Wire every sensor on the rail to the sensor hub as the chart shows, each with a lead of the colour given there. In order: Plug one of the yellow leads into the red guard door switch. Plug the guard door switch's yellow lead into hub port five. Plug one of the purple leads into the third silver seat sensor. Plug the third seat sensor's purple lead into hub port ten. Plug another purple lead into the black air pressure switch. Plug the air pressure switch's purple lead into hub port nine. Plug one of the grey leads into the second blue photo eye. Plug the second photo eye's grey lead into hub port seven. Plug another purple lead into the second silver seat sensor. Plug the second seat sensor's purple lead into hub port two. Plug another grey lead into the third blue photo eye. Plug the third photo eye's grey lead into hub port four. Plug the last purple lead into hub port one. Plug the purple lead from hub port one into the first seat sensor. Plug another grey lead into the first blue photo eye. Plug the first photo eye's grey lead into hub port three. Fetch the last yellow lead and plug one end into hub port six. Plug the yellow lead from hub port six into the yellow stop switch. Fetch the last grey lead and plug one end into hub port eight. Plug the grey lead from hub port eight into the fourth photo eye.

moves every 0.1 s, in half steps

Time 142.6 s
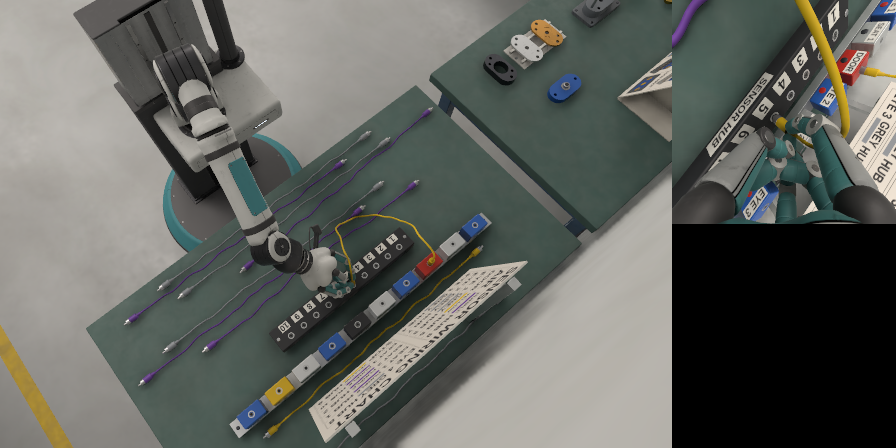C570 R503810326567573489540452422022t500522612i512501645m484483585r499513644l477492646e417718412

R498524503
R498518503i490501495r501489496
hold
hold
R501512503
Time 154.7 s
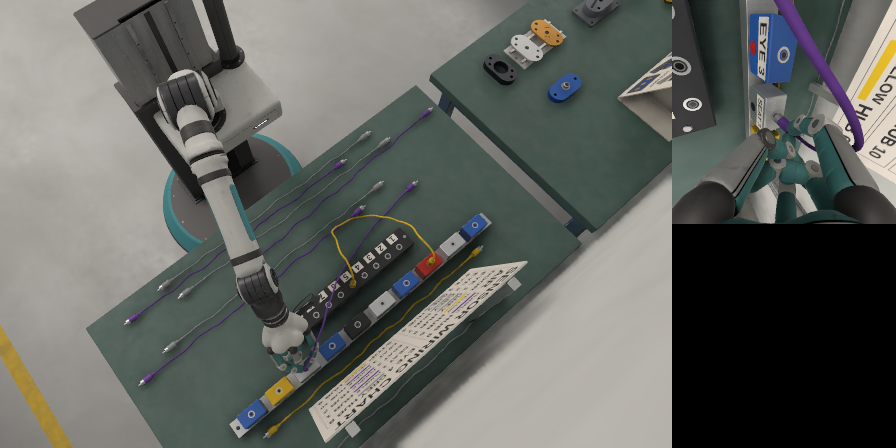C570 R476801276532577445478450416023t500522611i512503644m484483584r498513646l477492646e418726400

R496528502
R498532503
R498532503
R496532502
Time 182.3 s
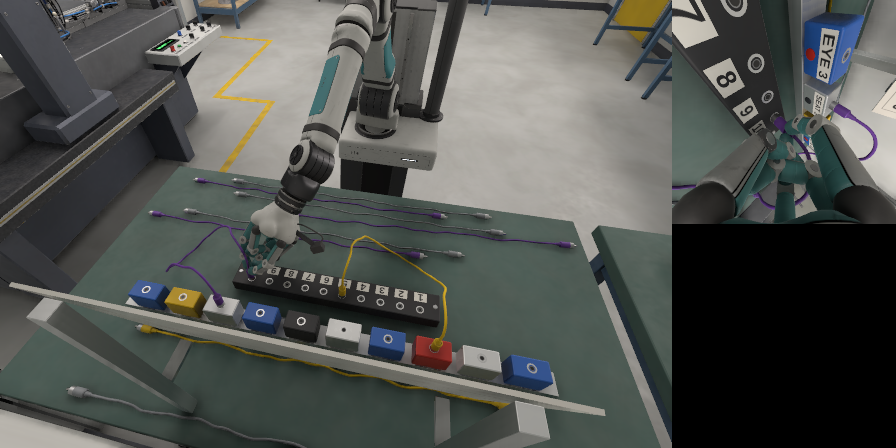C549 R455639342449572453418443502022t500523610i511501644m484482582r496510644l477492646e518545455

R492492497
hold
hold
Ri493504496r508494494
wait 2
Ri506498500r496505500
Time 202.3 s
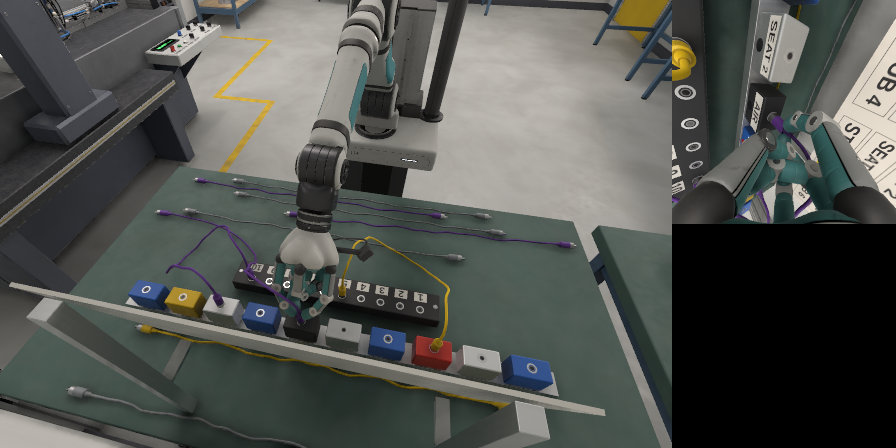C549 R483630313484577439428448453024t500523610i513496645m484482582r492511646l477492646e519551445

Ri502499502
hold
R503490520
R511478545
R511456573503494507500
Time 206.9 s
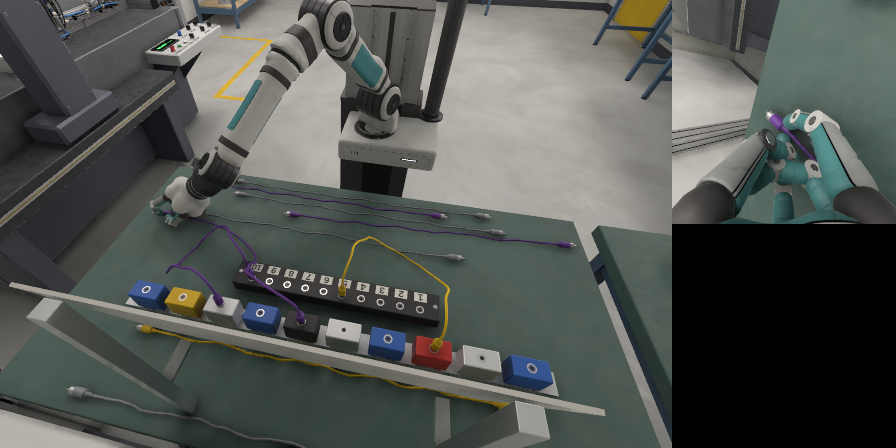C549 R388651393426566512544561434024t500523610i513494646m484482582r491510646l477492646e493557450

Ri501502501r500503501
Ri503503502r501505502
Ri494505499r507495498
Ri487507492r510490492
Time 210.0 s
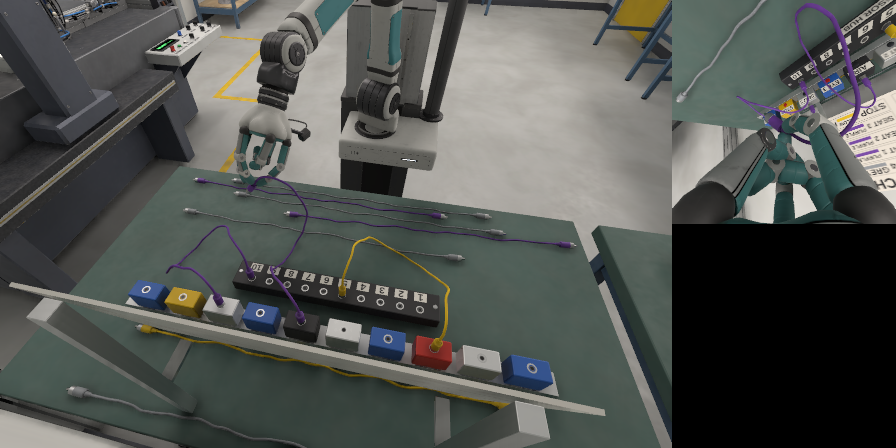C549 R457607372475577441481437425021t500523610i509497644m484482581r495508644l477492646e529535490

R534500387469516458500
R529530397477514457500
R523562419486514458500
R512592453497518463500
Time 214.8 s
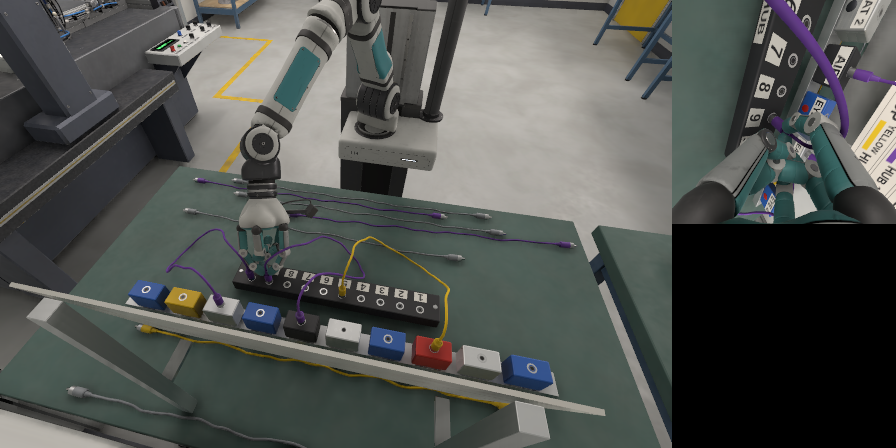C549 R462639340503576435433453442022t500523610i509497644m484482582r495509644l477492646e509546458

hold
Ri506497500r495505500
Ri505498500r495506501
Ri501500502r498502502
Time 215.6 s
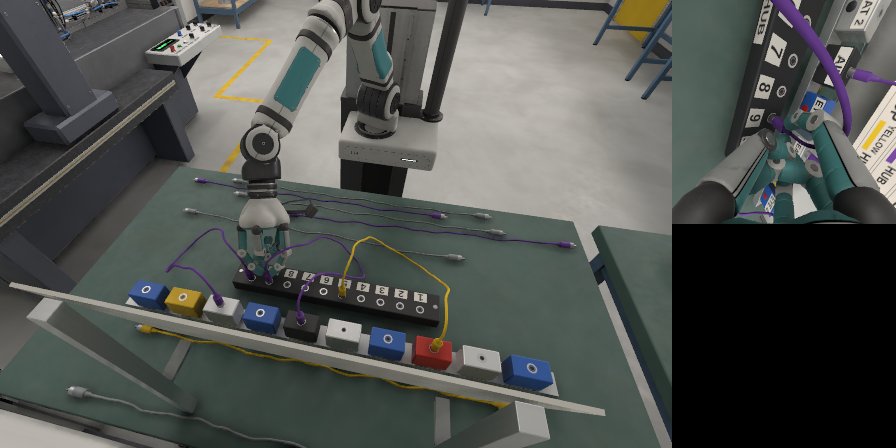C549 R463638340503576435433453442024t500523609i513495645m484482582r492511645l477492646e509545458

hold
hold
R501488525
R505474552499502498500
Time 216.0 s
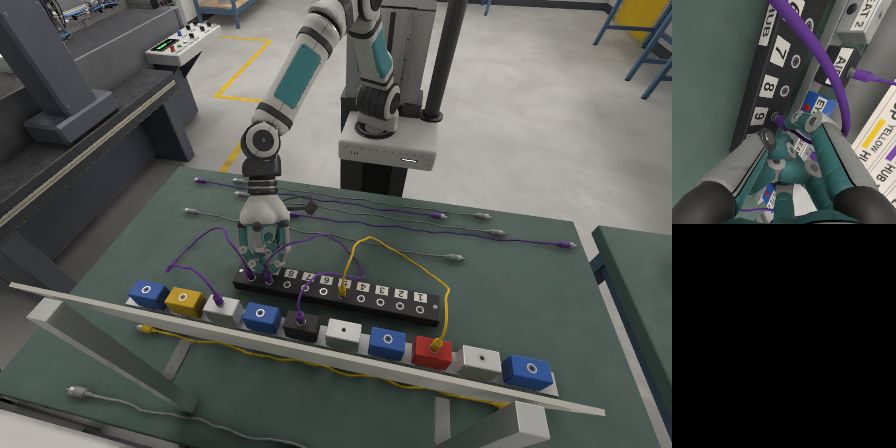C549 R463637343503576435433453443025t500523610i514496647m484482581r492512646l477492646e510545459

R513452574499514487500
R527442582499524475500
R558450563502528461500
R589468537506526453500
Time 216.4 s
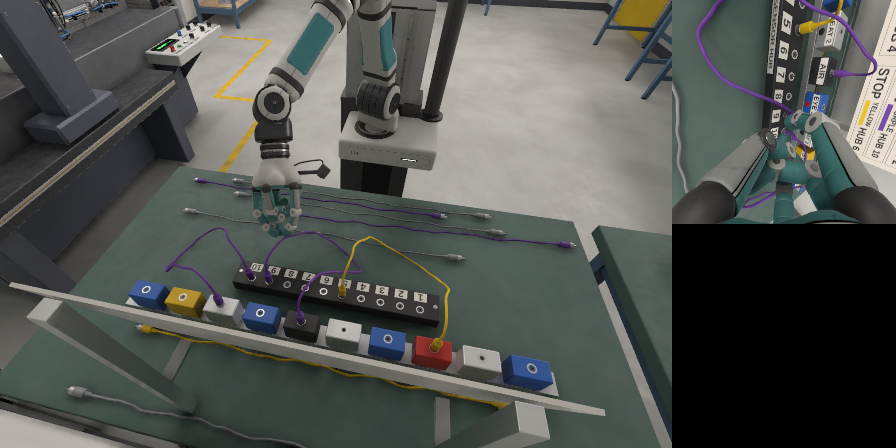C549 R472627358508575434415470456025t500523609i514496647m484482582r492512646l477492646e518538474

R596484517511524451500
R593492508513522450500
R586494502515522449500
R582496501518524451500
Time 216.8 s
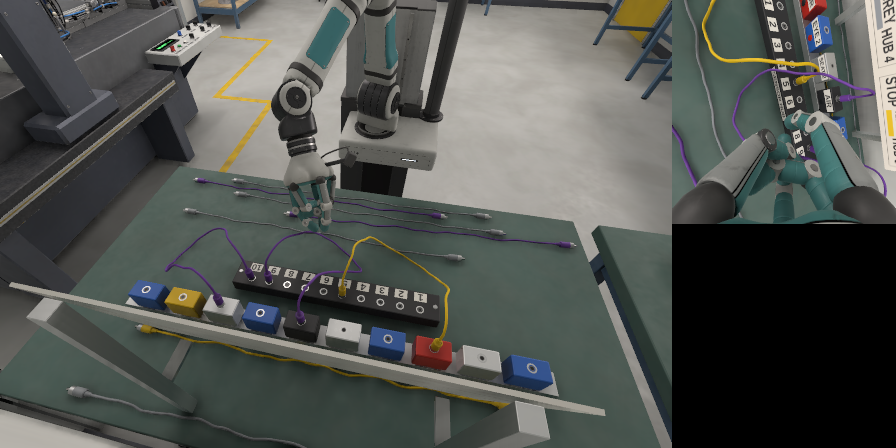C549 R492625359524576439404508472025t500523610i514496647m484482582r492512646l477492646e523536478

R578494503520524452500
R576494503523522453500
R575494501525522454500
R575496500528522455500
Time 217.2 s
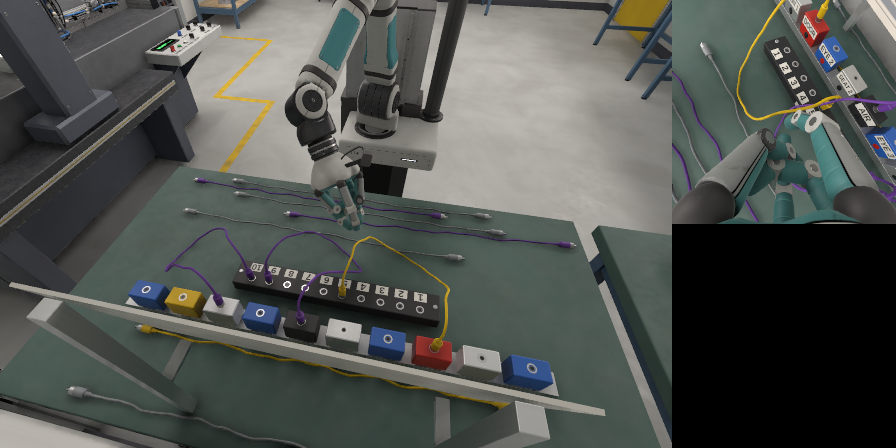C549 R510624360540575447410544494025t500523610i514496647m484482581r492512646l477492646e524536477

R574494502529522457500
R575496501531520458500
R577498501535518461500
R577504501538516464500
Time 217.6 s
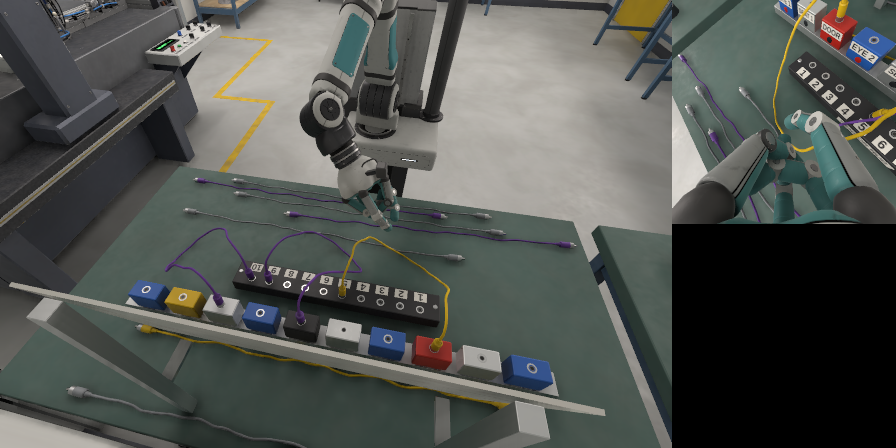C549 R527624360555572459428566521025t500523610i514496647m484482582r492512646l477492646e525537474

R579514500540516465500
R578524498543514467500
R575538500544512470500
R570548499545510477500
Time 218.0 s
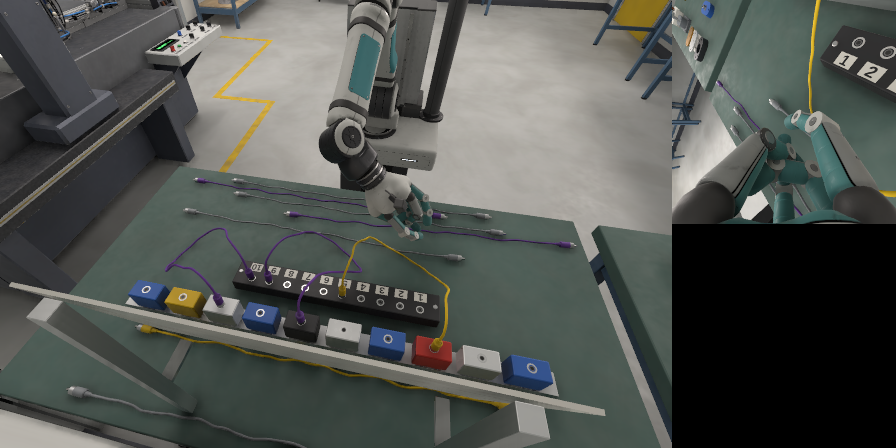C549 R545631360568569476448569551025t500523610i514496647m484482581r492512646l477492646e524540464

R559554499540508483500
R547552499533504485500
R533540502520502490500
R522528502509500496500
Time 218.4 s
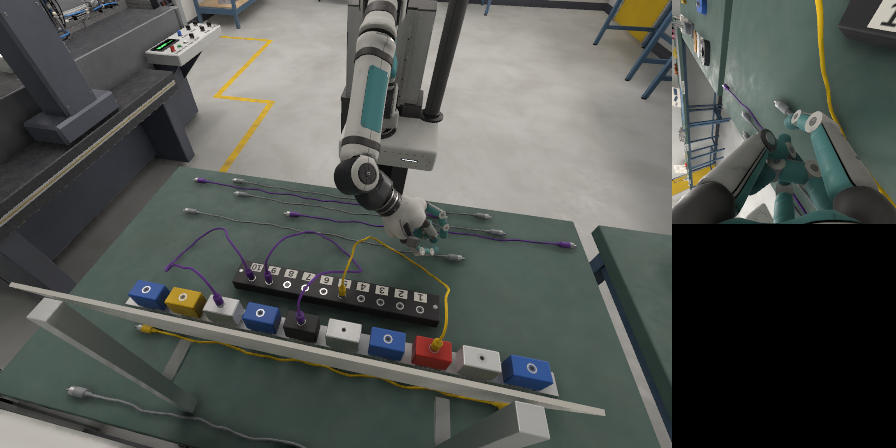C549 R555641359573567489455560566025t500523610i514496647m484482582r492512646l477492646e524545452

R510514503
R503504501
R499498503
hold
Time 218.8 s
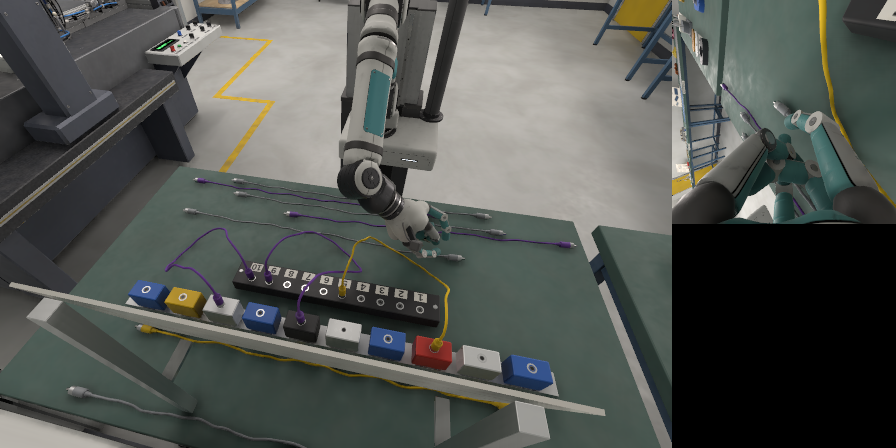C549 R556643359573567489455560566025t500523610i514496647m484482581r492512646l477492646e525546451

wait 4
R497498503
hold
hold
hold
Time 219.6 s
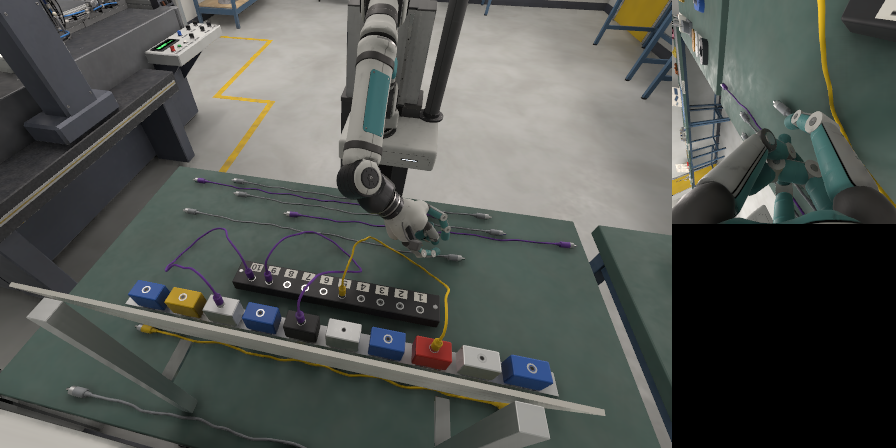C549 R556643360573567489455560566025t500523610i514496647m484482582r492512646l477492646e525546451

R515506499
R529514498497500499500
R532526499
R523534500500502500500
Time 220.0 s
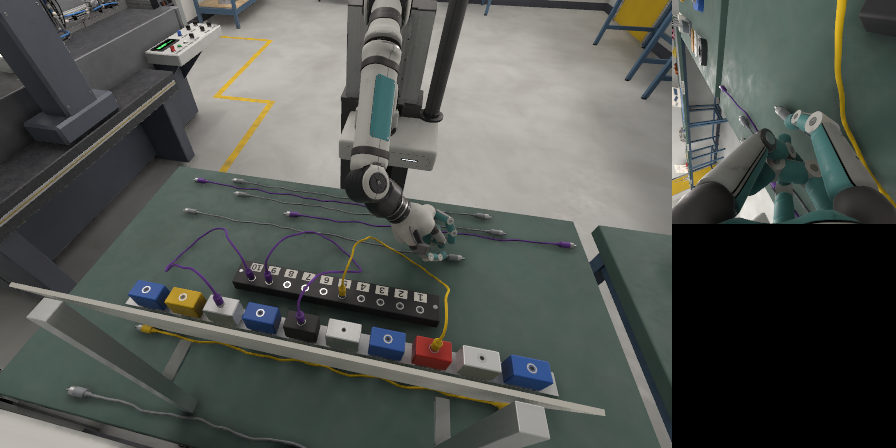C549 R561646359574567489455561566025t500523609i514496647m484482582r492512646l477492646e526547449

R511532500
R503524501
R499512503
hold
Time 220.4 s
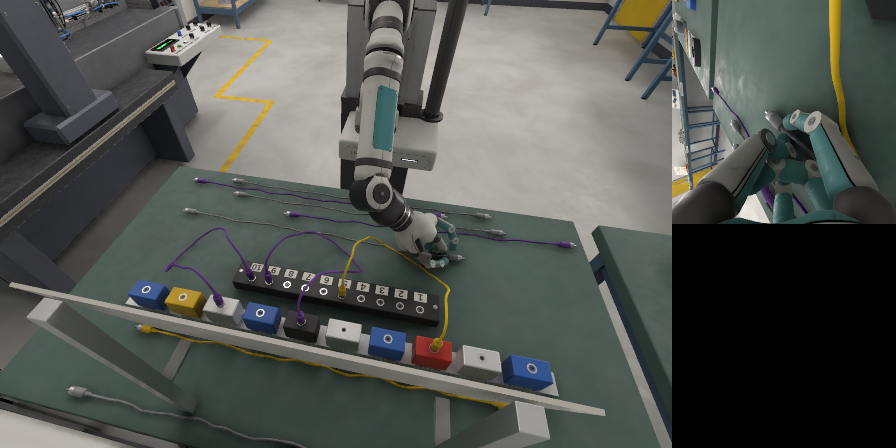C549 R562651359574567488456561566024t500523610i512495646m484482582r491510646l477492646e526548447

Rr501502501
Ri504503501r501504502
Ri493506498r507496499
Ri487507492r510490492
Ri489506492
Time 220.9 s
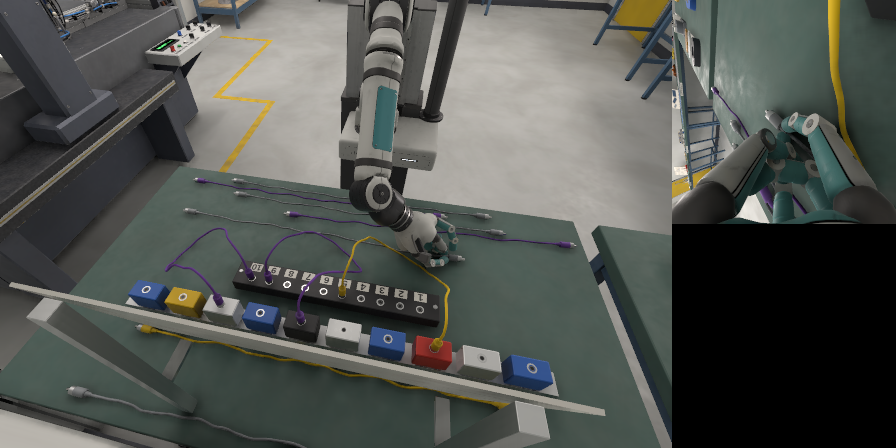C549 R562652359574567488456561566022t500523610i509496646m484482581r493508646l477492646e526548447

Ri494505494r507495493
Rr508496494
Ri494505496r507496495
hold
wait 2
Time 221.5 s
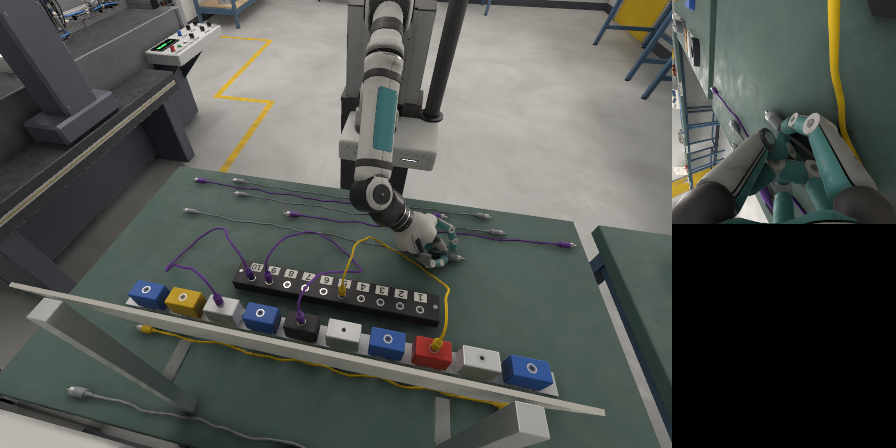C549 R562652359574567488456560566021t500523610i508497644m484482581r494507644l477492646e526548447

hold
R495472498494498502500
R491444493488496507500
R486424486476490516500
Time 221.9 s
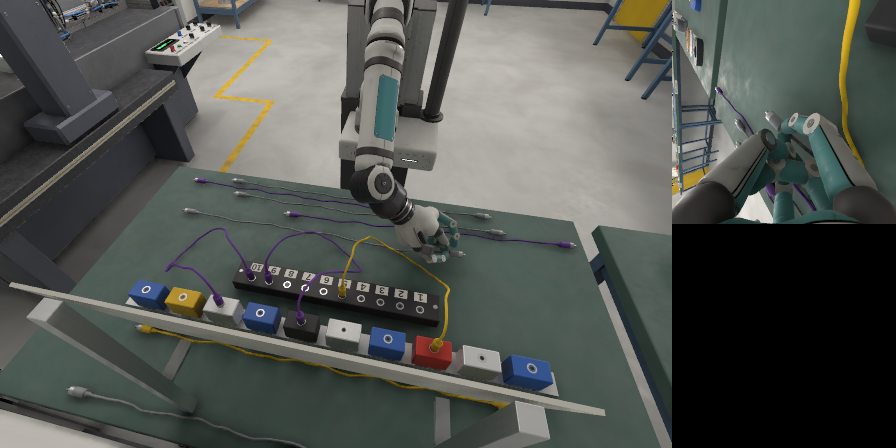C549 R561644357571569486452563561021t500523609i509497644m484482582r494507644l477492646e527546450

R481418477464484522500
R475422469459480528500
R474434465461478532500
R470444460461478534500
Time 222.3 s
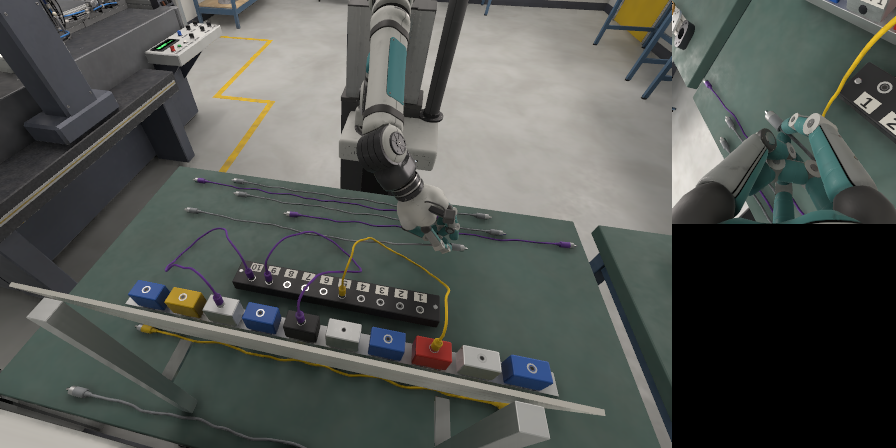C549 R556629349558577474430564532022t500523610i509497644m484482581r494507644l477492646e528542459

R467450457461478534500
R467458457464476535500
R468462454467476538500
R465466453467476538500
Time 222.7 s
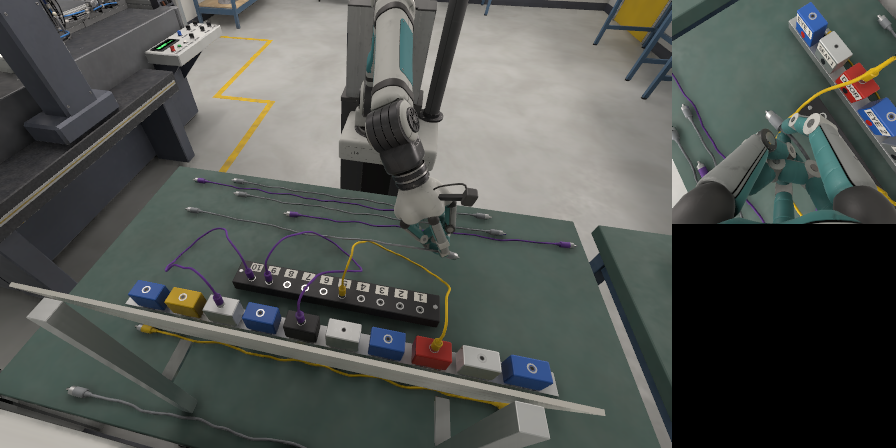C549 R548621339542582462411546503021t500523609i509497644m484482582r494507644l477492646e529541460

R465468453467476538500
R464468456470476539500
R466468455471476541500
R465468453471476543500
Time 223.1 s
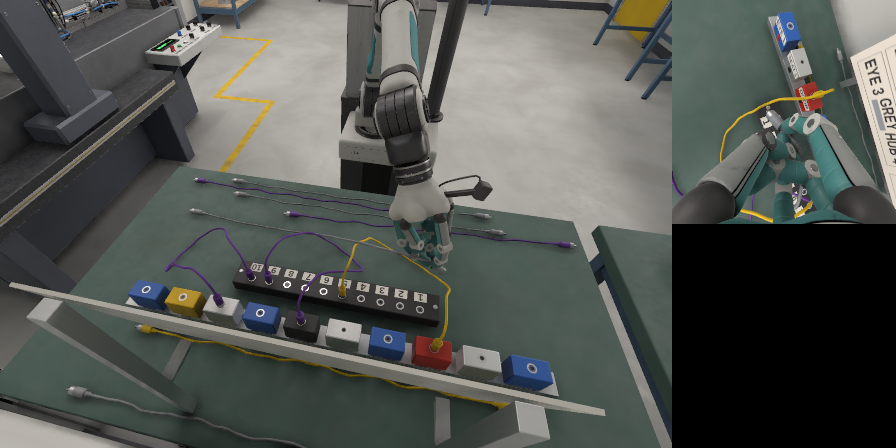C549 R540614328525583449404516477021t500523610i509497644m484482582r494507644l477492646e530542459

R463468452473476542500
R459466449476476543500
R459466447476478543500
R457470442476478545500
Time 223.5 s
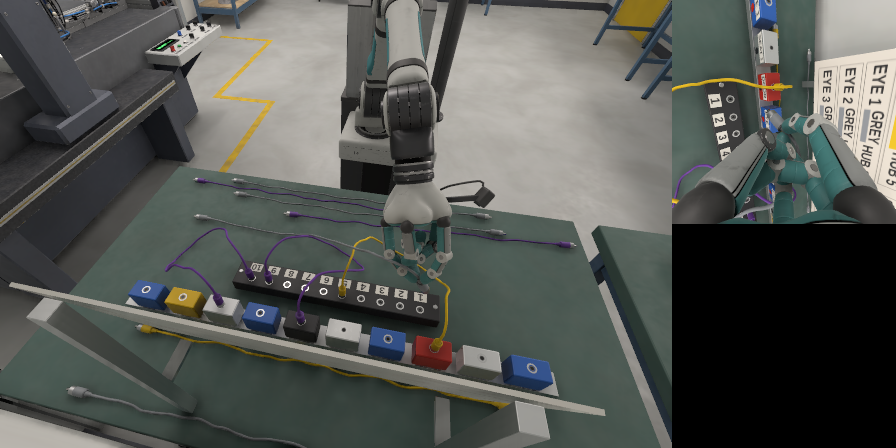C549 R531607315509578438411479460021t500523610i509497644m484482581r494507644l477492646e530543456

R453480439479478546500
R453514439485478544500
R456552446494478541500
R472572466501482530500
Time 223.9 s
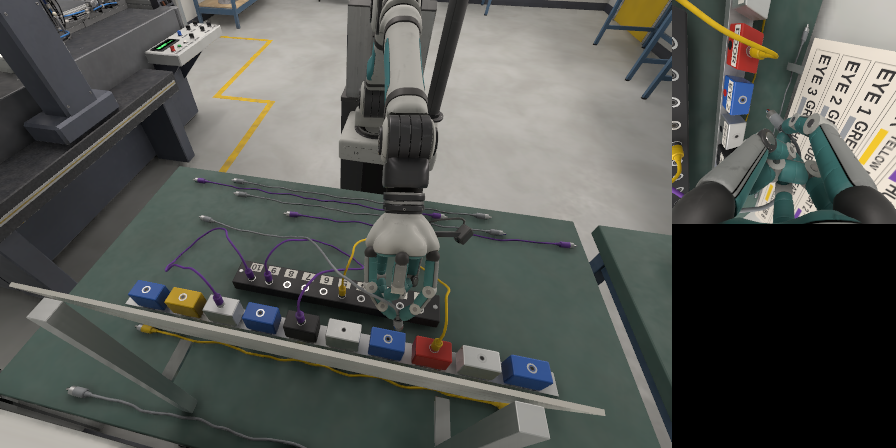C549 R521613302496574432430450449021t500523610i509497644m484482582r494507644l477492646e530549446

R487570488503488520500
R496554501
R500536504
R500520504500500500500
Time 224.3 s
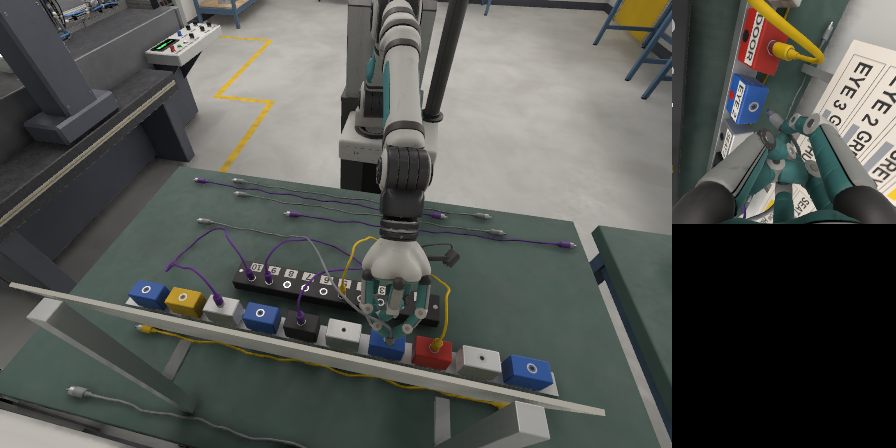C549 R521624301494574433436446446022t500523610i509497644m484482581r494507644l477492646e529551442

hold
hold
R498498501
hold
hold
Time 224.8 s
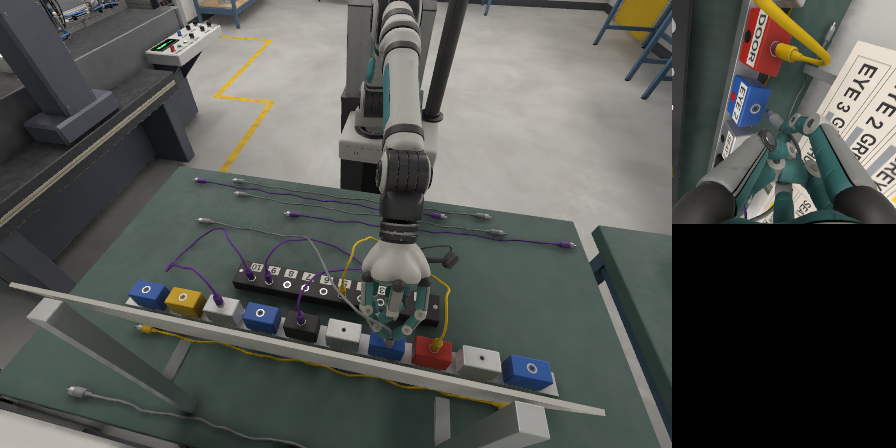C549 R521625301494574433436446446021t500523610i509497644m484482582r494507644l477492646e529552441

R500498511503500501500
R502498516503500503500
R503500518506500504500
R502502516506500504500
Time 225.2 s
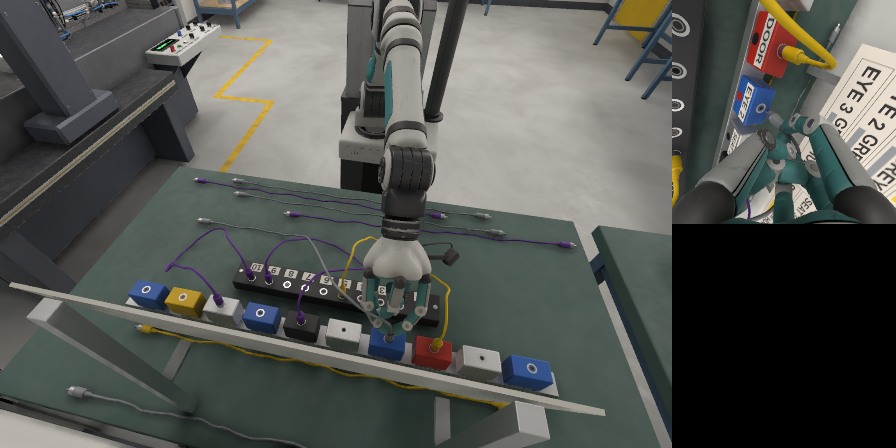C549 R521625304493576435437446444022t500523610i509497644m484482581r494507644l477492646e530551443

R502500510
hold
R499502503
R499504503
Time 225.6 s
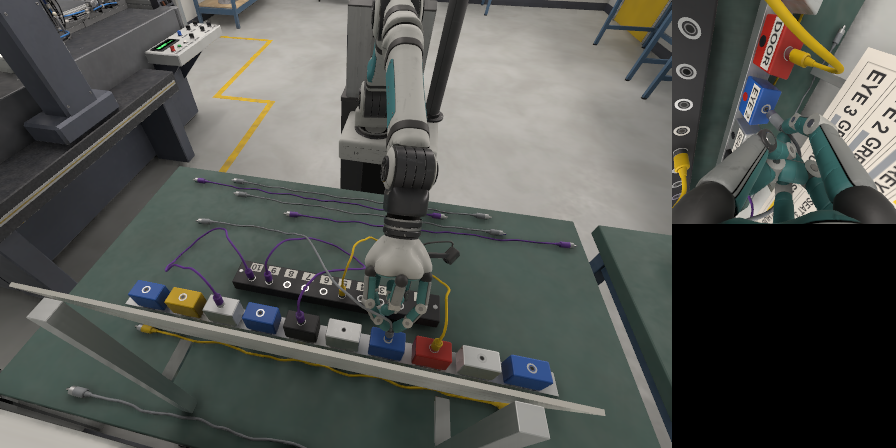C549 R522626305492577436437446443021t500523609i509497644m484482582r494507644l477492646e530551443

R499506503
R500506504
R500508504
R500510504
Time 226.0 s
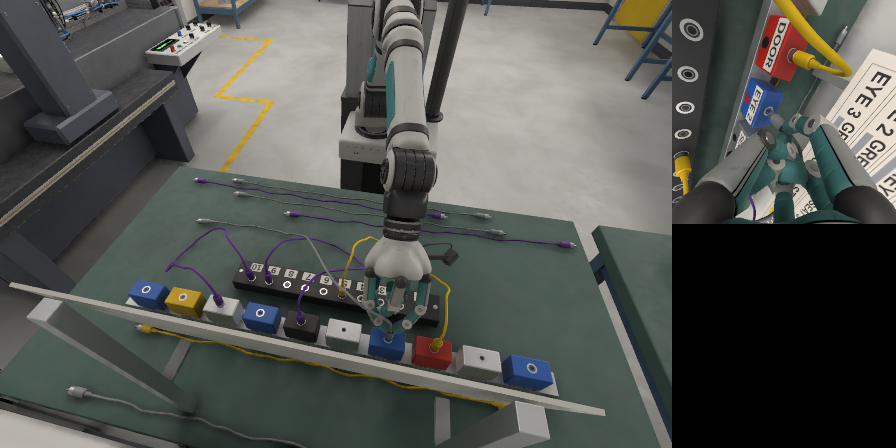C549 R522627305492576436437446444022t500523610i509498644m484482581r495508644l477492646e530551443

R498514505502500499500
R498514505
R500516504
R500518506
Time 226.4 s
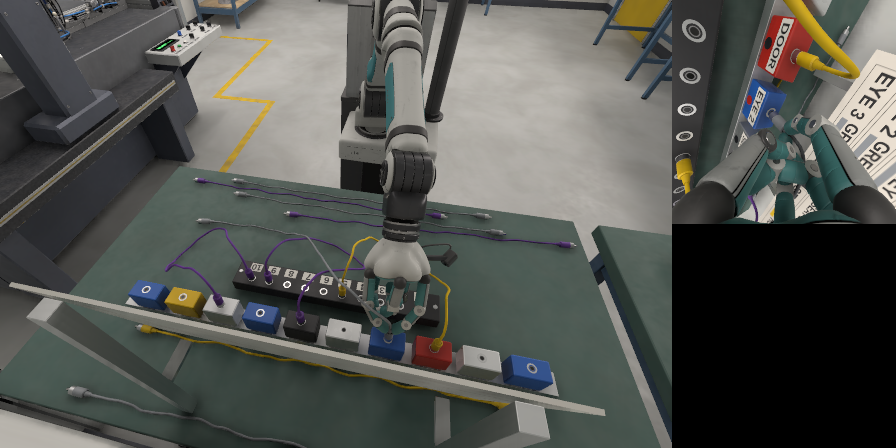C549 R522628305492576436437446444022t500523609i510500644m484482582r495509644l477492646e530551443

R500520506
R498520505
R498524505
R498526507
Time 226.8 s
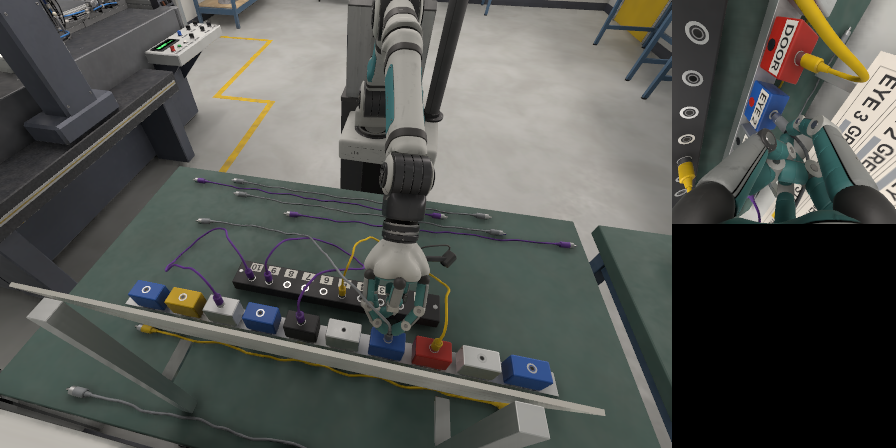C549 R522630306492576435437446444023t500523610i512503644m484482582r496512645l477492646e530551443

R498526507i490497496
R500522504
Ri490496496
R498522505
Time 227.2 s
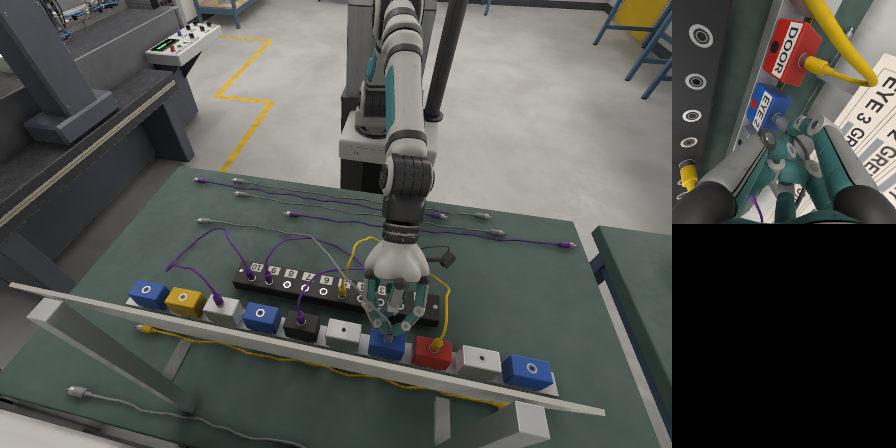C549 R522631306492576435437445444023t500523609i512503644m484482582r496512645l477492646e530551443

R497522503
R496518501
R497504497
R496492491
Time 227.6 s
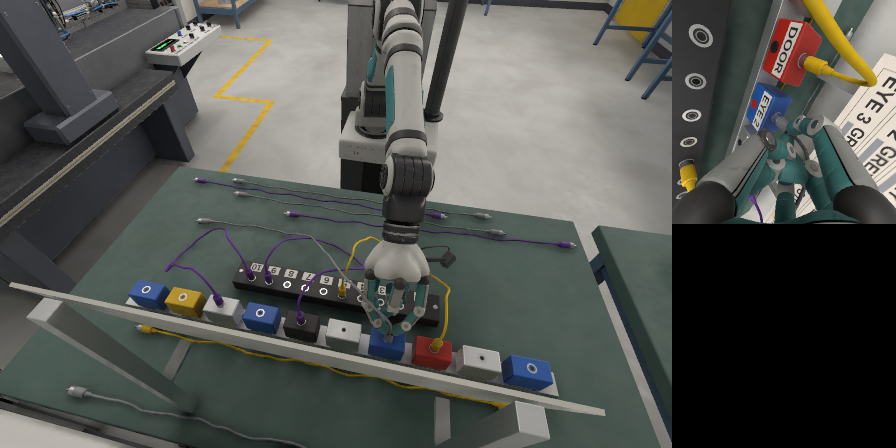C549 R522630306492576436437446444023t500523610i511502644m484482582r496510644l477492646e530551443

R497492493
hold
Ri494503496r507496495
Rr507497496
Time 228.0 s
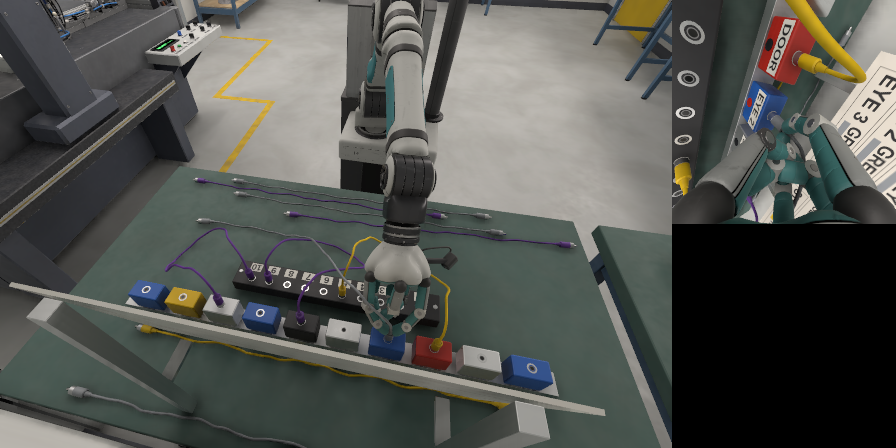C549 R522629305492577437437447443021t500523610i509497644m484482581r494507644l477492646e530551442

Ri499500499r501500498
Ri506498500r496505500
Ri506497500
Ri506497500r496505500
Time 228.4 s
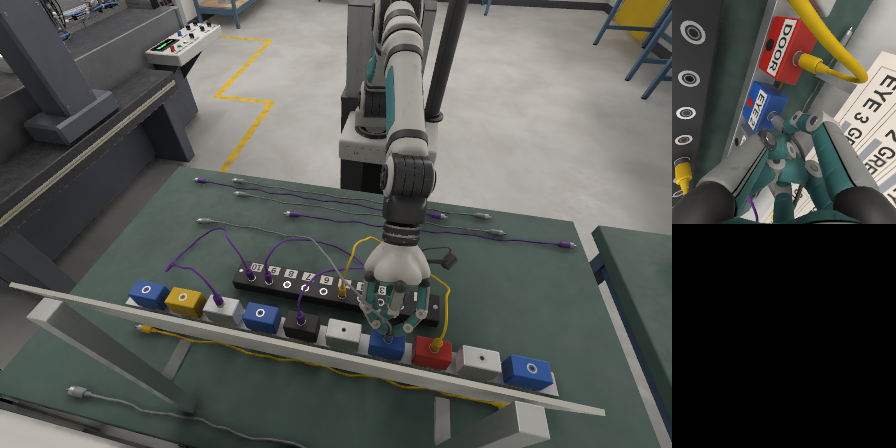C549 R522630305492577437437447443024t500523610i512496643m484482582r491510643l477492646e530551442

Ri504498501r498503501
Ri501500502r500501502
Ri497501501r502498501
Ri497501501r503498501
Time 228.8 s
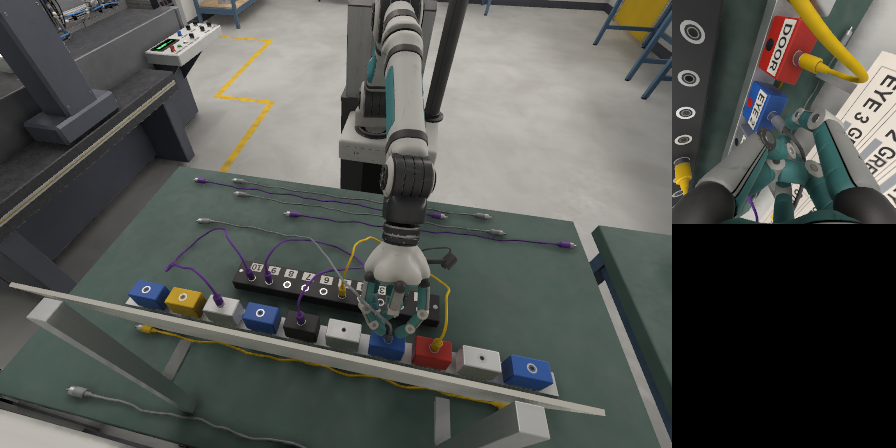C549 R522630305492577437437447443025t500523610i514495645m484482581r491512645l477492646e530551442

Ri498501501r502499502
hold
Ri500500501r500500501
hold
hold
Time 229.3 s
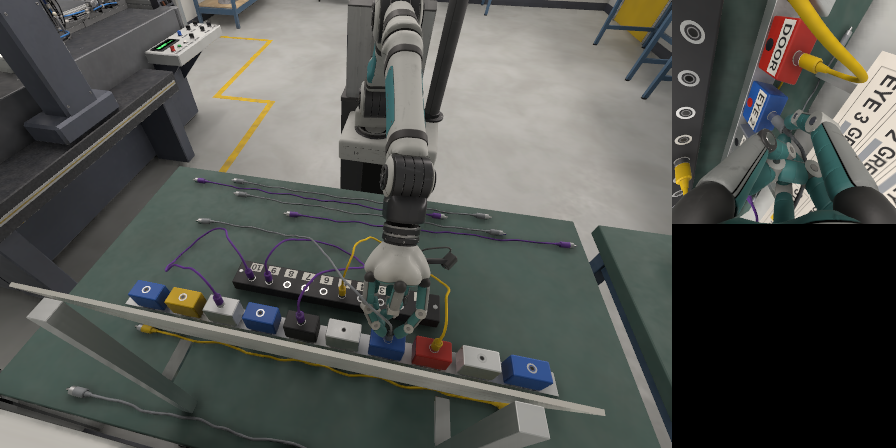C549 R522630305492577437437447443025t500523610i514496647m484482582r492511647l477492646e530551442

R500486528
R500470558501498502500
R498448584500490511500
R489440600504484522500
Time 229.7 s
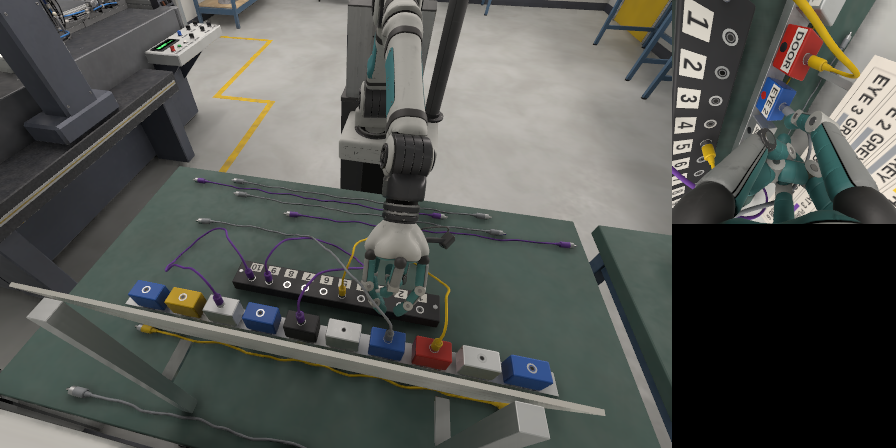C549 R522625313492577437439446442025t500523610i514495647m484482581r492511647l477492646e531545453

R464450608509480531500
R438468607514478537500
R420484601519476544500
R416490596522474547500
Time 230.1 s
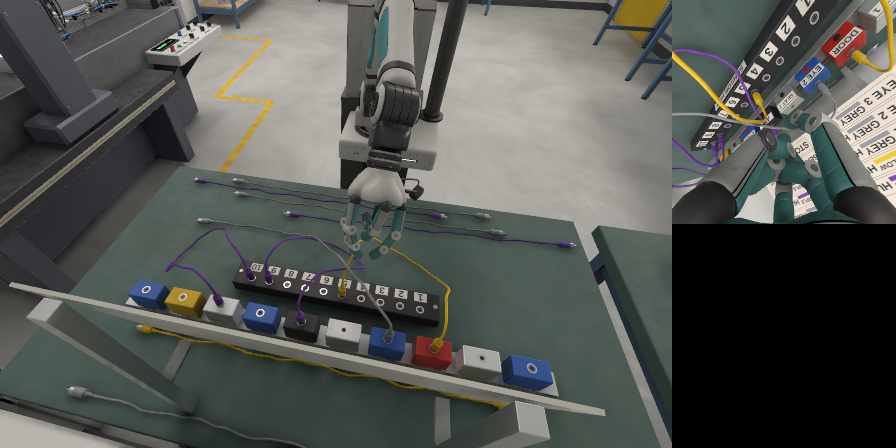C549 R510616338480578441469438428024t500523609i514495647m484482582r492511647l477492646e530537472

R420492592525474548500
R423492589527474548500
R425494584528474547500
R425494580530474544500
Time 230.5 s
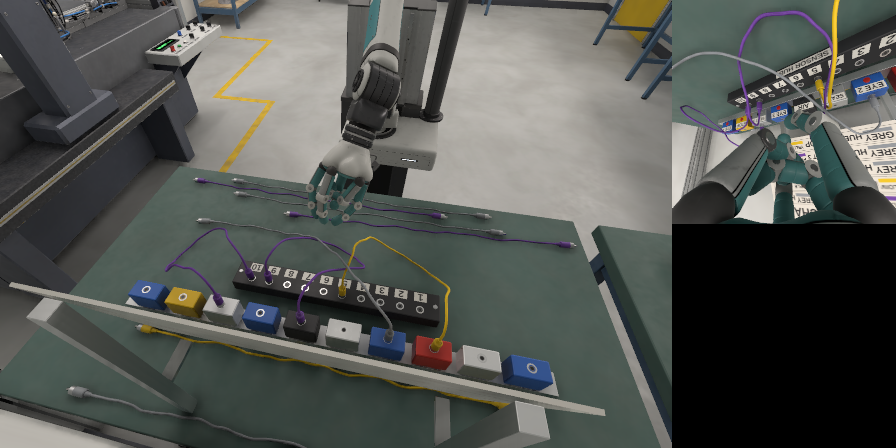C549 R493615357464578450506448415025t500523610i514495647m484482581r492511647l477492646e531535485

R421496573533474543500
R415500564538476543500
R409506554540480543500
R403510543541480540500
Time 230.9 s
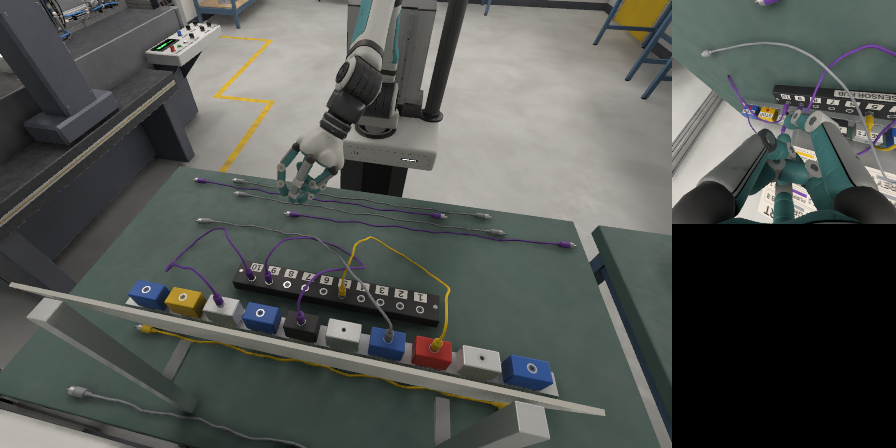C549 R475615372448576462535478409024t500523609i514495647m484482582r492511647l477492646e531535489

R396518531546482536500
R390522520547484534500
R385532513550484530500
R386542515553484527500
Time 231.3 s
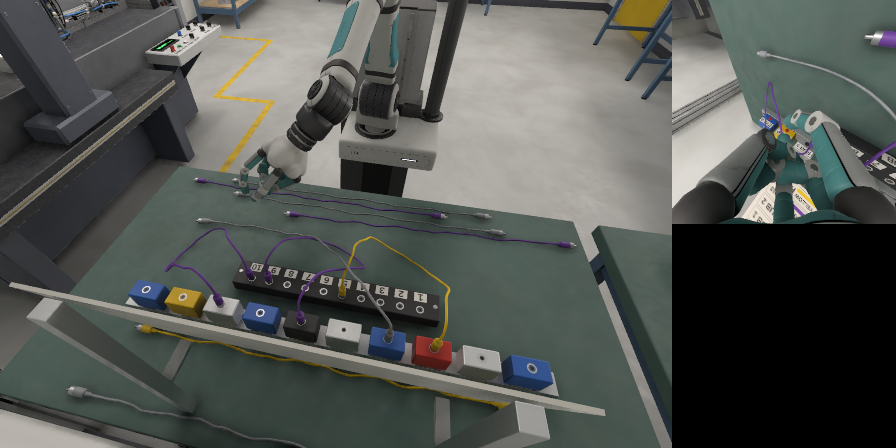C549 R455619377435572477547514413025t500523610i514495647m484482582r492511647l477492646e526536478

R392558520551486521500
R401570527549490516500
R421572528542494510500
R442566526533496507500
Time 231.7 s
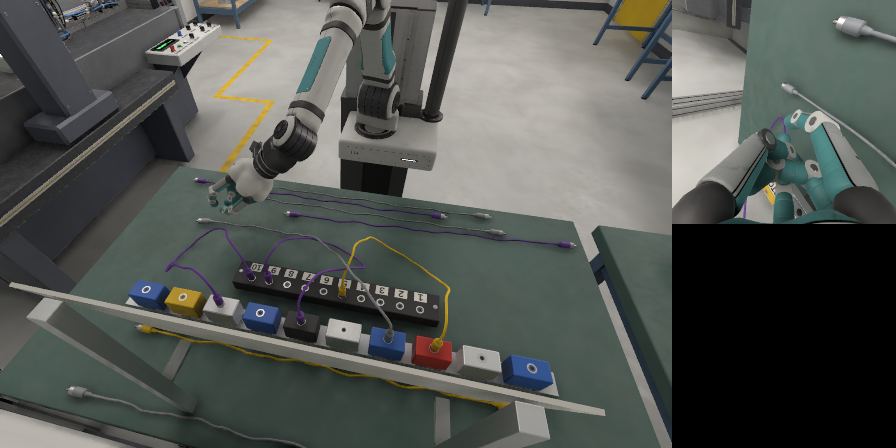C549 R431634382427568499551553432024t500523609i514495647m484482582r492511647l477492646e517542463

R461552521519498504500
R476534516509498501500
R486516509
hold
